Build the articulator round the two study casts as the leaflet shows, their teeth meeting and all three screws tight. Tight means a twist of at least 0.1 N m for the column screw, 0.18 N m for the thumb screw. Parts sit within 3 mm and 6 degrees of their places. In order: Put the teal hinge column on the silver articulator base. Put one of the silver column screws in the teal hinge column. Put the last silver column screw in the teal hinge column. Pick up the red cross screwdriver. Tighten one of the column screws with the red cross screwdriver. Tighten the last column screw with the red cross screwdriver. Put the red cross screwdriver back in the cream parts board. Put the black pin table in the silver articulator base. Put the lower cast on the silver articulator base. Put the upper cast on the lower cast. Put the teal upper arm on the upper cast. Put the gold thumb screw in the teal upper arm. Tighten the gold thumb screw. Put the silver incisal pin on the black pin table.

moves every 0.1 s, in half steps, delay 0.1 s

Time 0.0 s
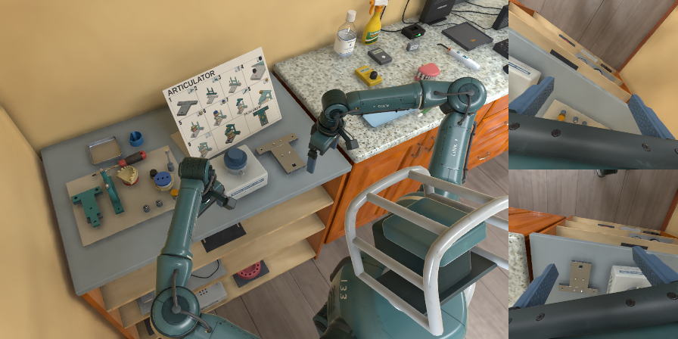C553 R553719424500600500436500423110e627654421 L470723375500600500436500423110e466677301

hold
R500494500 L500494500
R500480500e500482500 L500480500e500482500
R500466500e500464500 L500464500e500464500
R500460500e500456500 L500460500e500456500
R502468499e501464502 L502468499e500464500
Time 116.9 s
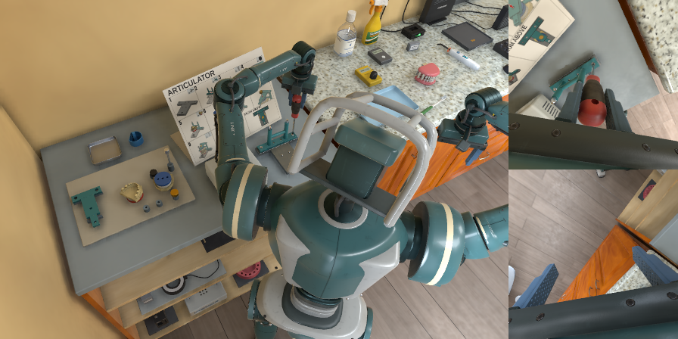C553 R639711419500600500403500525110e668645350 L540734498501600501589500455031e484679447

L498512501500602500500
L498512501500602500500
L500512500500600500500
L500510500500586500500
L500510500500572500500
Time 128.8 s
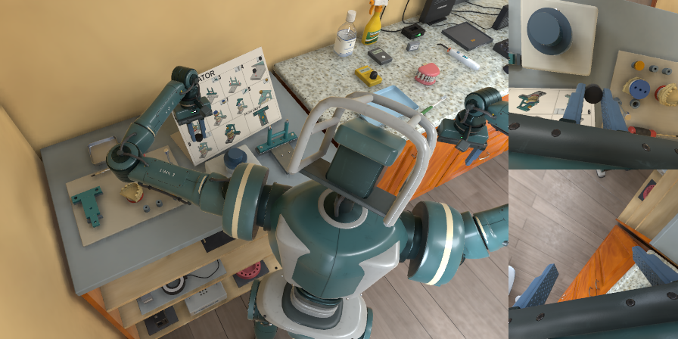C553 R639711419500600500403500525110e668645350 L464731455508598480407500464025e424691405

L634498509500546500500
L629498508499546498500
L629500508501546498500
L632500510501546498500e585484586
Re500502500 L632502510500546500500e594466579
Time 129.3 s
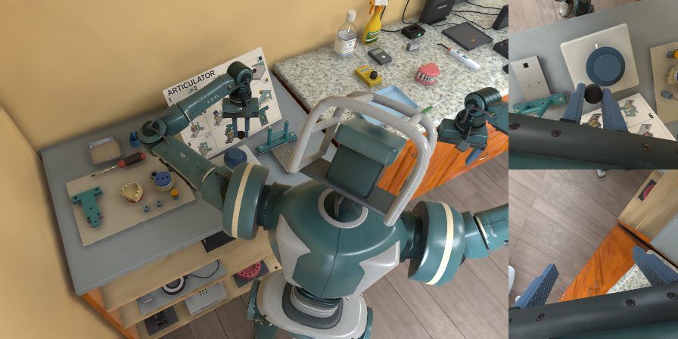C553 R639711419500600500403500525110e668645350 L499731458499598478400500506025e442692429

L631502512500546500500e604462572
L631508514501548498500e616470564
L620528513501544498500e608490550
L602560508500536500500
L572594504500524500500
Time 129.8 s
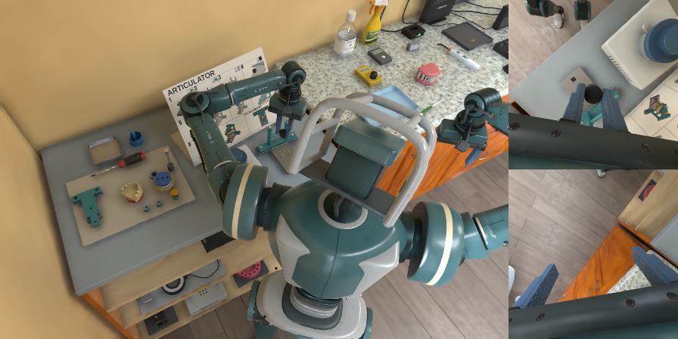C553 R640711419500600500403500525110e668645350 L532734461490598480411500546025e470687444

L538624502
L513628502501502498500
L501616504
L497592503
L496564501
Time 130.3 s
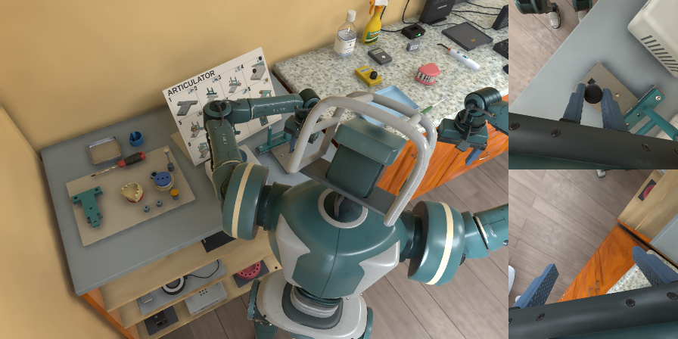C553 R639711419500600500403500525110e668645350 L539764462489598481415500552025e476701445

L498536499
hold
hold
hold
L500500500
L500506500
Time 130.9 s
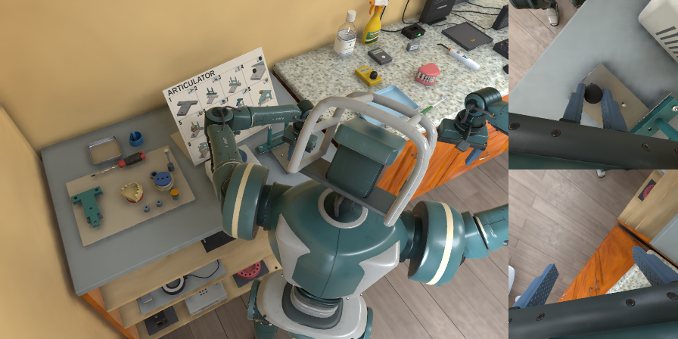C553 R639711419500600500403500525110e668645350 L539770462489598482415500552025e476703445

L500510500
L500512500
L502512499
L502512499
L500512500
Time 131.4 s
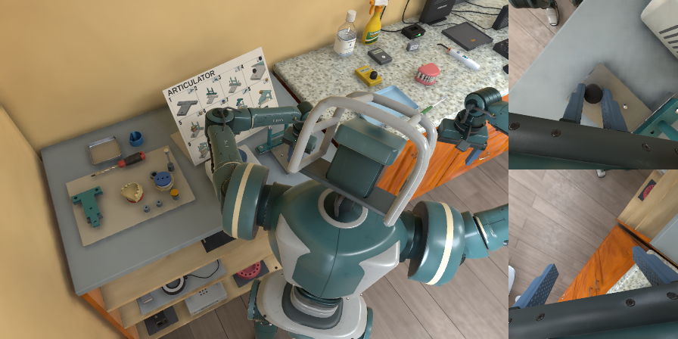C553 R639711419500600500403500525110e668645350 L539772462489598482415500552025e476704445

L500512500
L500512500
L500512500
hold
hold
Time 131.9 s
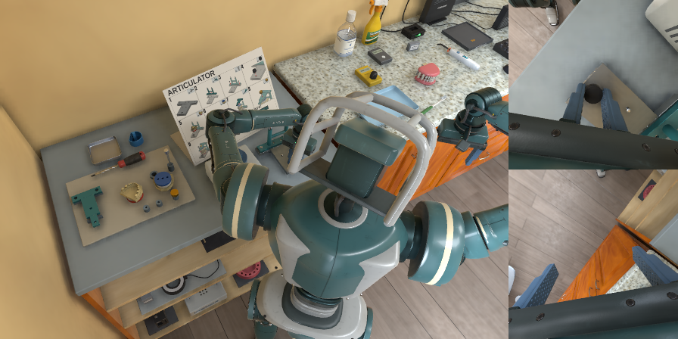C553 R639711419500600500403500525110e668645350 L539775462489598482415500552025e477705445

hold
L501500502
hold
hold
hold
L500500500500500500500
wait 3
L500500500500500500515
L500500500500500500514
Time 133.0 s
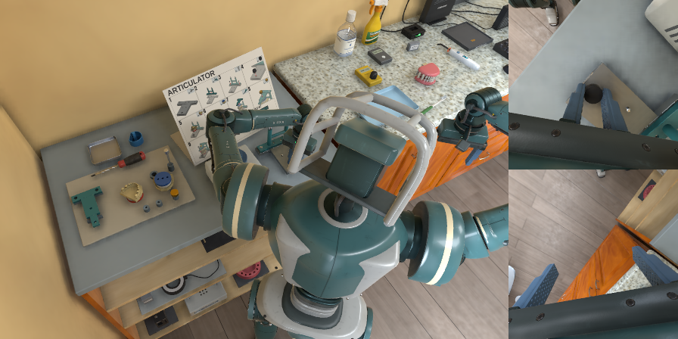C553 R639711419500600500403500525110e668645350 L539775462489598481415500552026e477705445

hold
hold
L500498500
L500488500
L498470501
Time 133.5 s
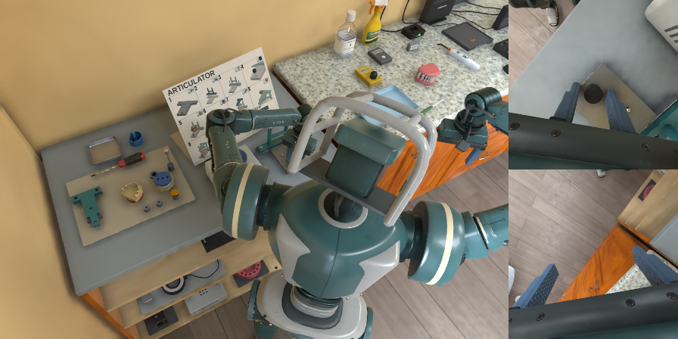C553 R639711419500600500403500525110e668645350 L539774462489598481415500552039e477705445

L500436500
L502412499
L502430501
L500472500500500500500
hold
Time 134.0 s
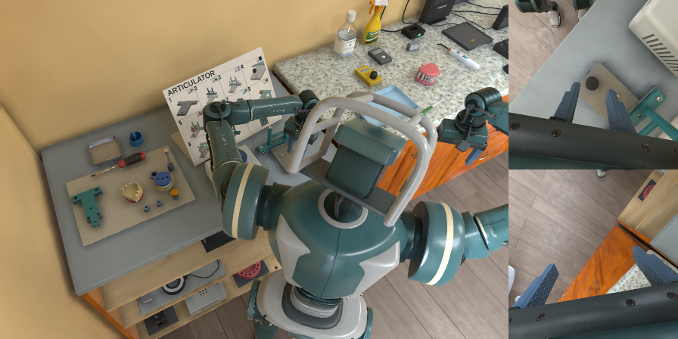C553 R640711419500600500403500525110e668645350 L539759462489598482415500552039e475698445

hold
hold
hold
L500480500500500500540
L500456500500500500540
L499424502500500500540
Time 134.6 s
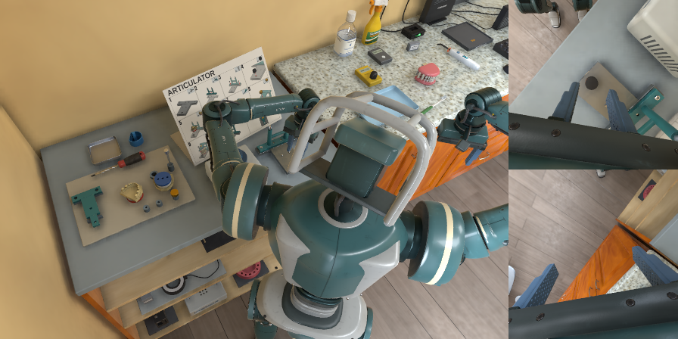C553 R639711419500600500403500525110e668645350 L539755462489598482415500552050e475696446

L490404503500496500538
L458404493502474501500
L424424480505448503500
L392454471507428502500
L376482467507418502500
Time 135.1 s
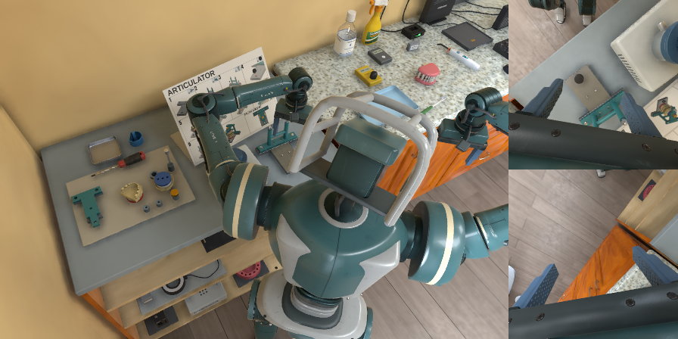C553 R640711419500600500403500525110e668645350 L525735459494598483403498523088e459688440

L367498465507414502500e364496412
L366502468509412502500
L364502470509412504500
L365502472507414504500
L366502474507414502500
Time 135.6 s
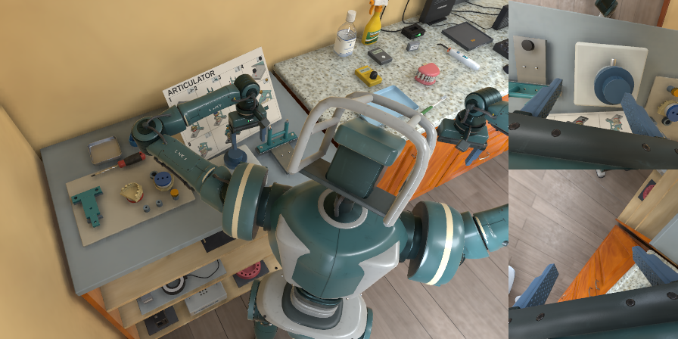C553 R639711419500600500403500525110e668645350 L491734450503599490415497447088e428688412

L368502474507414502500
L368500469506414505500
L367496464502414508500
L365496466499414511500
Re501500502 L364498469497414511500e488508408
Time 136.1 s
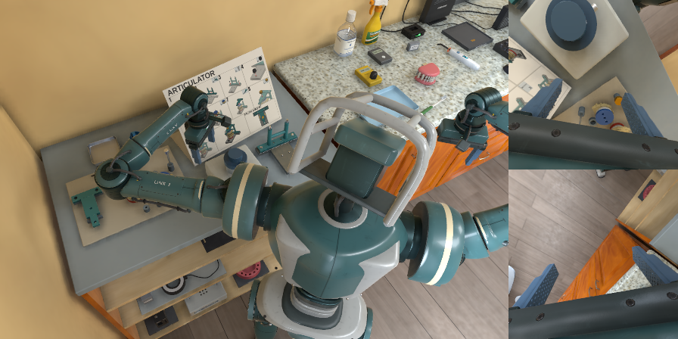C553 R639711419500600500403500525110e668645350 L460734443504600497470499405088e417689384

L362502469497414511500
L361502467496414509500
L361500465496414509500
L363500465496414509500
L365506466497414511500
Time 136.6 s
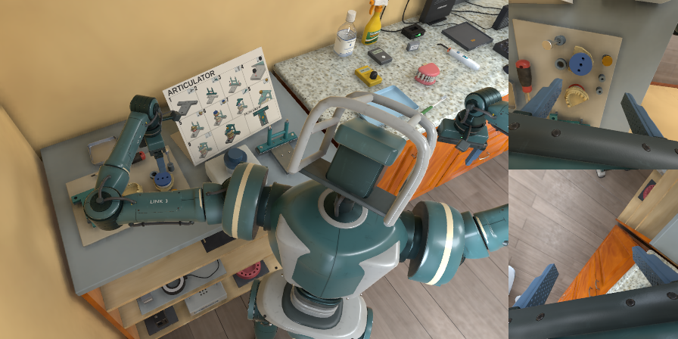C553 R639711419500600500403500525110e668645350 L420734433499600495554496416088e417689361

L375518470497416511500
L397548474498432509500
L423580479498452507500
L457600489499476504500
L487600498501492502500
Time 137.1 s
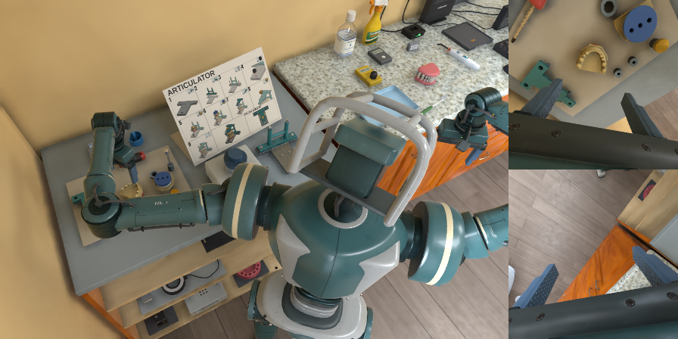C553 R639711419500600500403500525110e668645350 L396749426496599491590499456088e417687358

L501582502e497510511
L502556501
L501528502
hold
hold
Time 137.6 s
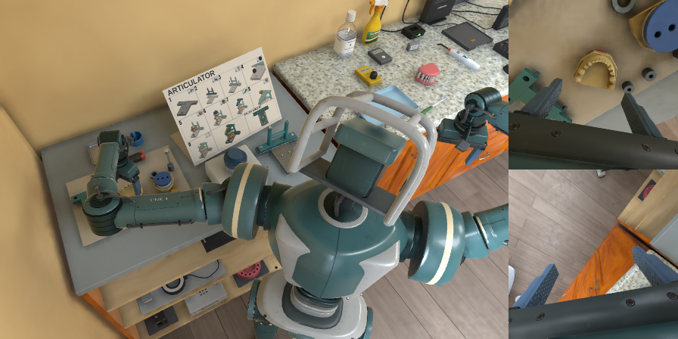C553 R639711419500600500403500525110e668645350 L396762426496600491590500456088e417689360

hold
L503512503
L508524506500502500500
L508538506
L504544505
L501538504
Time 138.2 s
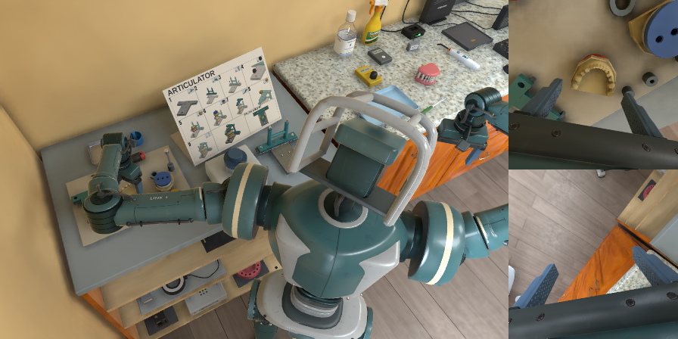C553 R640711419500600500403500525110e668645350 L397768427496600491589500455088e416689363

L501526502
L500514500
L500504500
hold
hold
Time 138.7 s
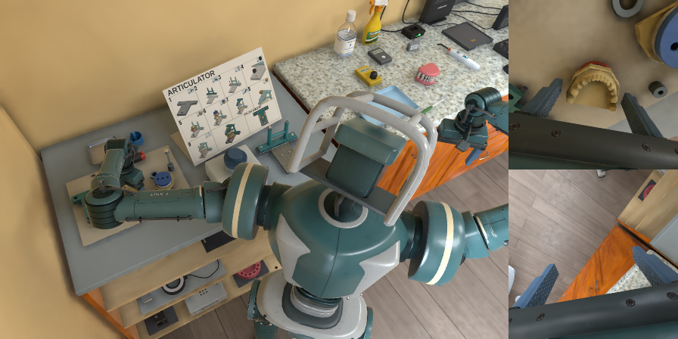C553 R639711419500600500403500525110e668645350 L397772427496600491589500455088e416689364

L500500500501500502460
L500500500501500502460
L500500500500500500460
L500500500500500500460
L500500500500500500490
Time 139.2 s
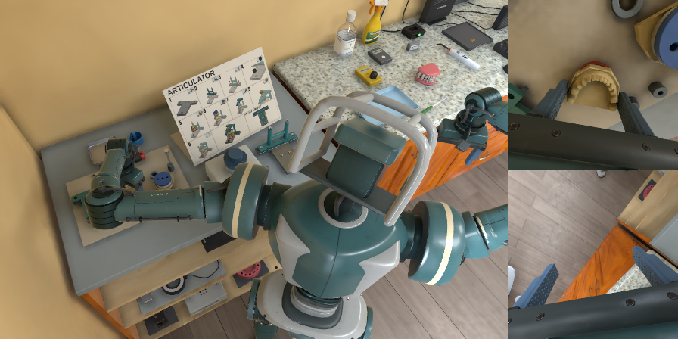C553 R640711419500600500403500525110e668645350 L397772427495600492589500455071e416689364

L500500500500500500490
L500490500499500498490
L502470499e501504489
L501442502500500500500e500504479
L501412502
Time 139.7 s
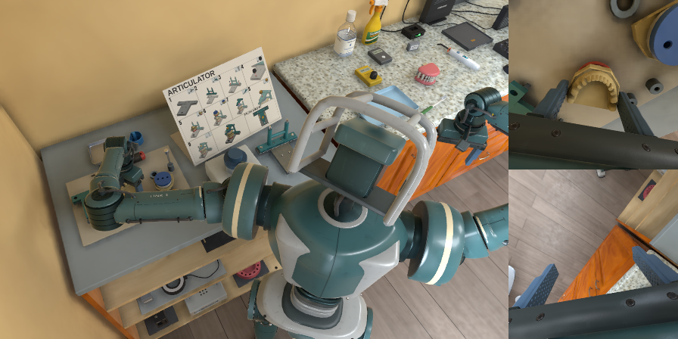C553 R639711419500600500403500525110e668645350 L397766427496600491589500455071e416689362

L501390504
L501376504e502494491
L514370506498502501500e502496499
L536374508498506501500e500484508
L566398518500522500500e501464510
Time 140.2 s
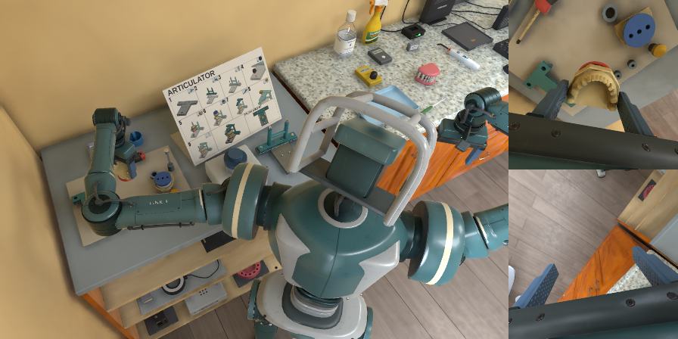C553 R639711419500600500403500525110e668645350 L400735429495600491588500453071e417687360

L596434530500546500500e501456518
L617468539498562499500e499472534
L625490543498564499500
L625500545499562498500
L627502544499560498500
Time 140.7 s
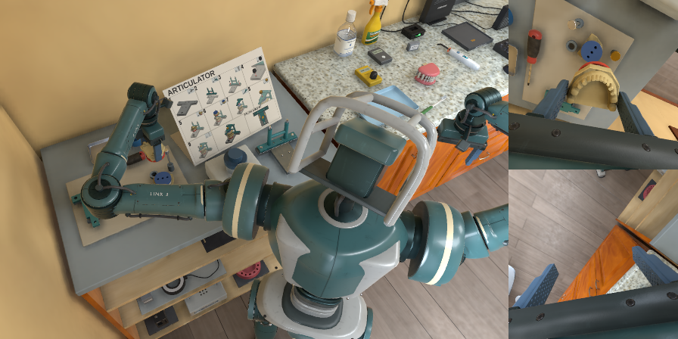C553 R639711419500600500403500525110e668645350 L429726439491599494555500417071e416682370

L627502544499560498500
L628500548500558500500
L627500549500558500500
L626500547499560498500
L627500544499560498500
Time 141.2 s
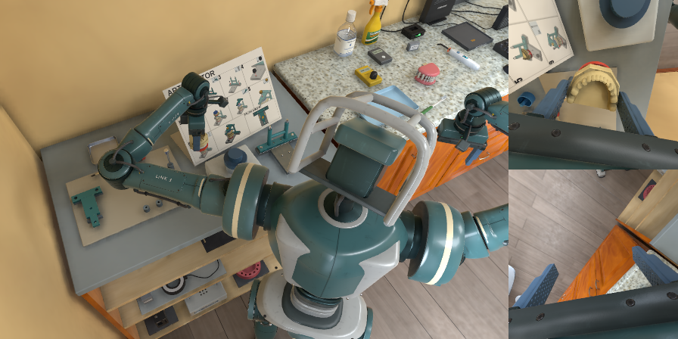C553 R639711419500600500403500525110e668645350 L462726451489599499505499400071e421689396

L628496546499558498500e557524617
L630496546500558500500e568516612
L630498546502560499500e578500604
L629502544499560498500e579480592
Re501502502 L628500546499558498500e584466582
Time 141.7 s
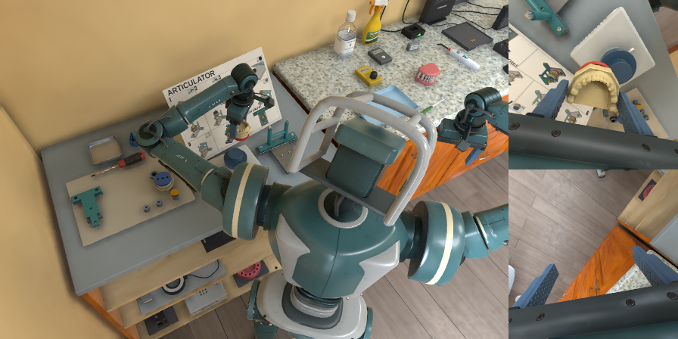C553 R639711419500600500403500525110e668645350 L496726463490599504452499412071e439691425

L628502548502560499500e592466573
L630506546502562499500e600478567
Re499498498 L622526540499556498500
L606558534499548498500
L574594526501532498500
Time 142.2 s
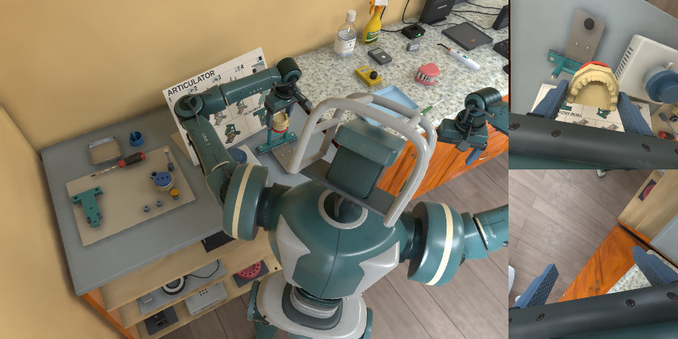C553 R640710419500600500403500525110e668645350 L528732475493599507415498447071e463687442

L537622514501514498500
L510628505499504498500
L499622502
L496598501
L498570499
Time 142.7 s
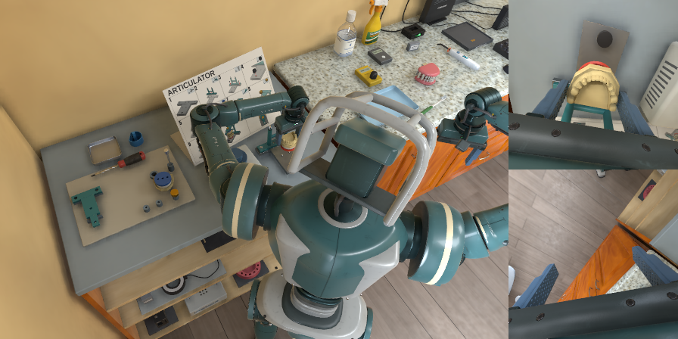C553 R639711419500600500403500525110e668645350 L533762477494600508412499453071e467701443

L498538499
L498516499
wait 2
L500498500
L498500501
L497504503
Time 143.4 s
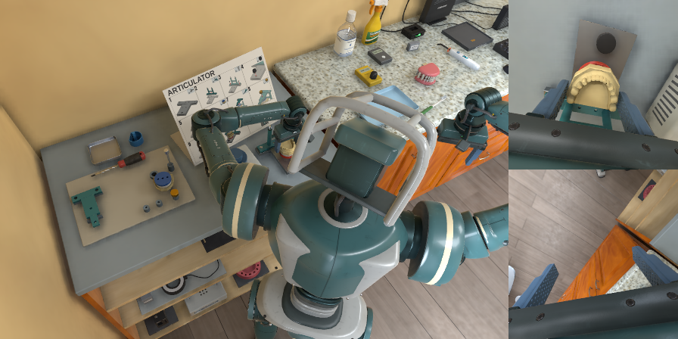C553 R639711419500600500403500525110e668645350 L533767477495600508412499453071e467703442

L495508504500498500500
L494510502
L496510501
L500510500
L500508500
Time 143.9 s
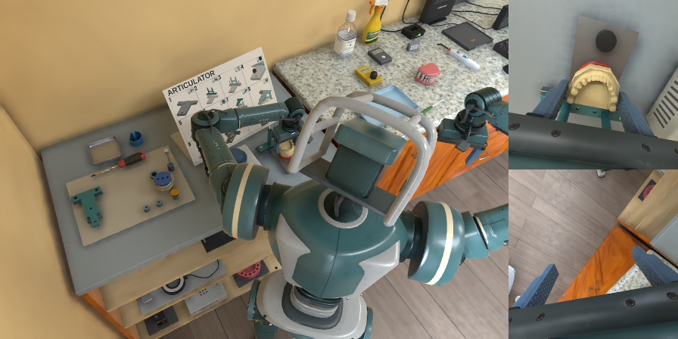C553 R639711419500600500403500525110e668645350 L532769477495600508412499452071e467704442

L500506500
hold
hold
L500500500500500500500
hold
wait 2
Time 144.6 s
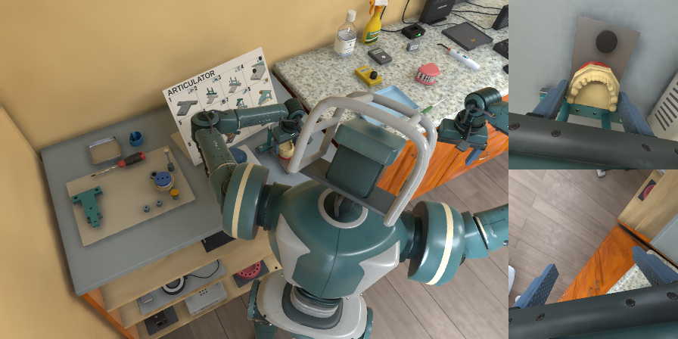C553 R639711419500600500403500525110e668645350 L532770477495600508412500452071e466704442

L500500500500500500514
hold
hold
hold
L500496500
L500480500
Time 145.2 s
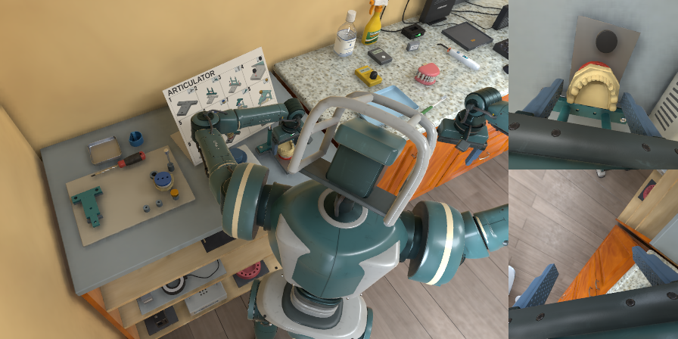C553 R639711419500600500403500525110e668645350 L532770477495600508412500452085e466704442

L500458500
L500428500
L498402501
L494382500
L479382493498492501500
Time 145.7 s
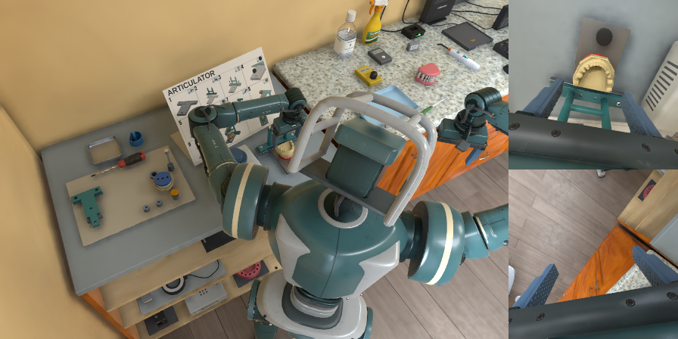C553 R640711419500600500403500525110e668645350 L531753477495600509412500452085e465696442

L446402480498468501500
L414432471498444499500
L389464463499428498500
L378488460499420496500
L373498458497418497500
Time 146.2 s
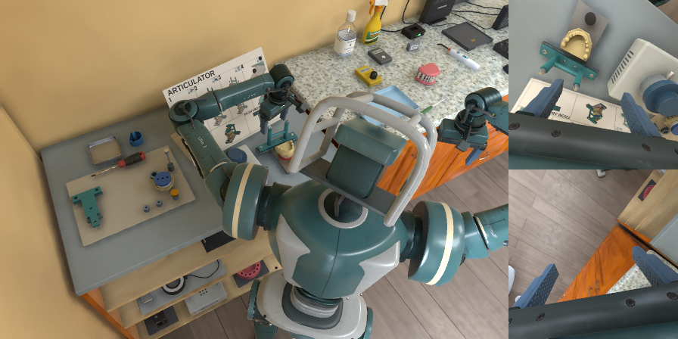C553 R639711419500600500403500525110e668645350 L512733470494600506439501420085e446690432

L375500457497420497500
L375502457497422497500
L373502458498422499500
L374502459499422498500
L372500462501420498500
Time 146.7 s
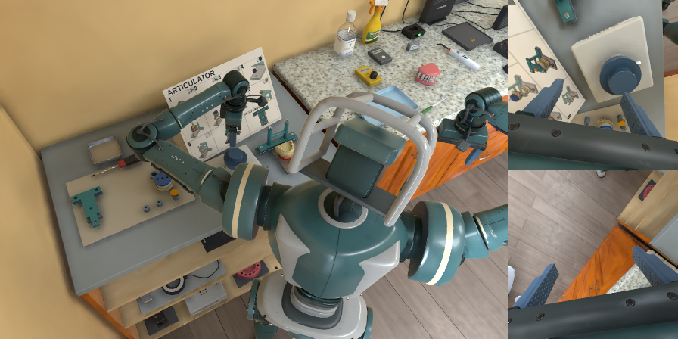C553 R639711419500600500403500525110e668645350 L479733459495600500507500400085e425690407

L372500462501420498500
L370500462501422498500
L370502462501422498500e473494398
L370504462501422498500e481502406
L373510464501420498500e490502415
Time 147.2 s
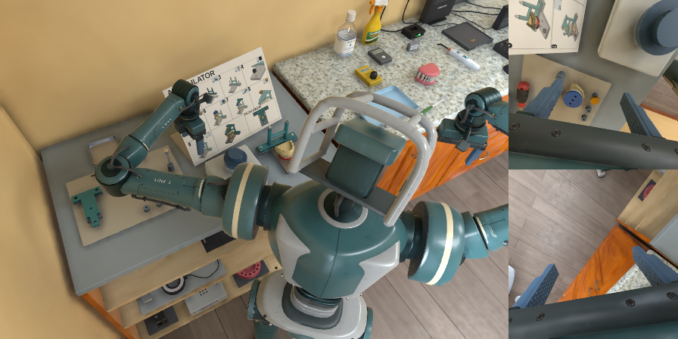C553 R640711419500600500403500525110e668645350 L446734449499600499572501430085e416688378

L384526467502424499500
L411560474502444499500
L441588484502468501500
L473602491501488502500
L491598496
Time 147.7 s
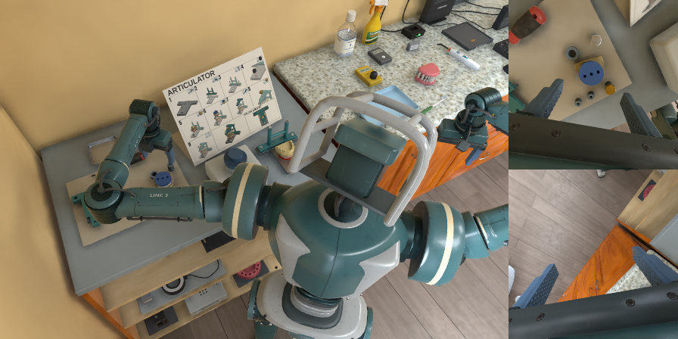C553 R639711419500600500403500525110e668645350 L422748442500600501596500473085e416687367

L501576498e499506511
L501548498
L502520499
hold
L501500502
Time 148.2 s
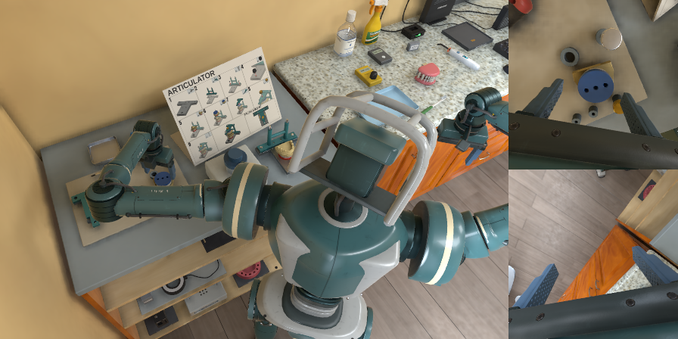C553 R639711419500600500403500525110e668645350 L422762441500600501596501473085e416688368

hold
L500500500
L501504498500500500487
L505516496
L507530494
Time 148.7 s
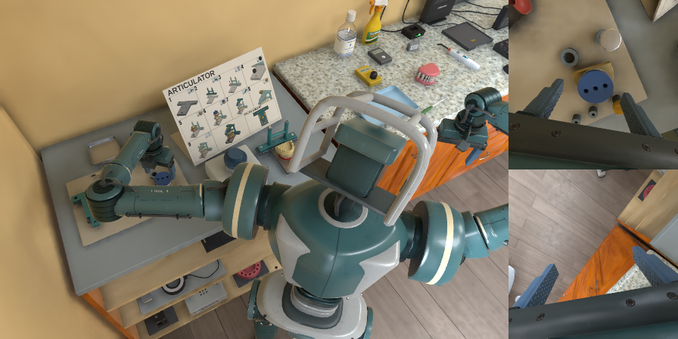C553 R639711419500600500403500525110e668645350 L422763441499600501596501473076e416687368

L505534496
L504528499
L502516499
hold
hold
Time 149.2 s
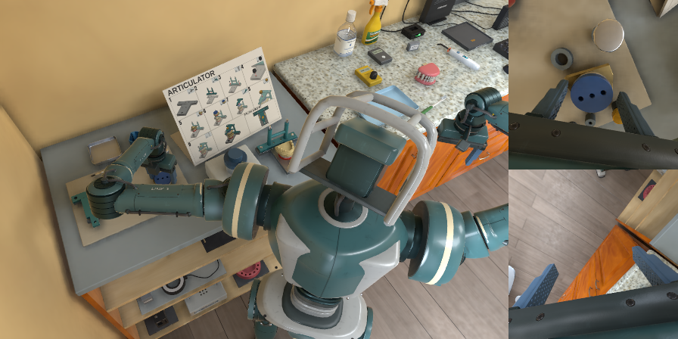C553 R639711419500600500403500525110e668645350 L423769440499600501596501473072e416687370

L500500500500500500460
L500500500500500500460
L500500500500500500460
L500500500500500500490
L500498500500500500490
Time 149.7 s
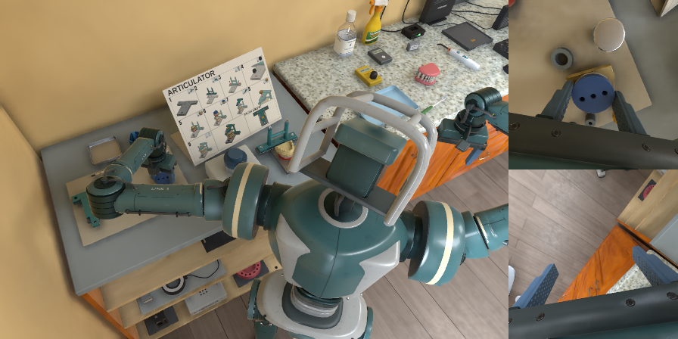C553 R639711419500600500403500525110e668645350 L423769440499600501596501473058e416687370

L500486500500500500490
L500468500
L500440500
L499412498e501500475
L502390499e501506481
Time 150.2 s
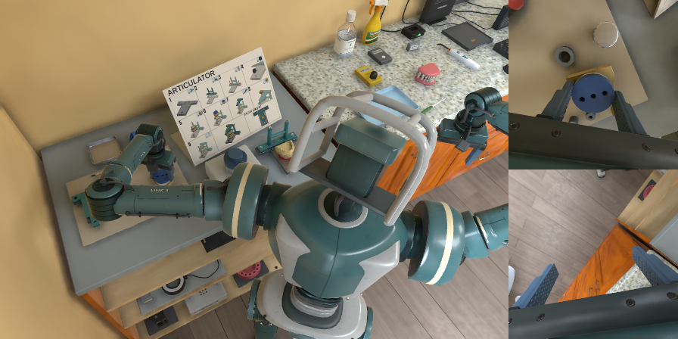C553 R639711419500600500403500525110e668645350 L423760440499600501596501473058e416687366

L504378501
L525382507499498498500
L554396516
L587428527500496500500
L606462536498492501500
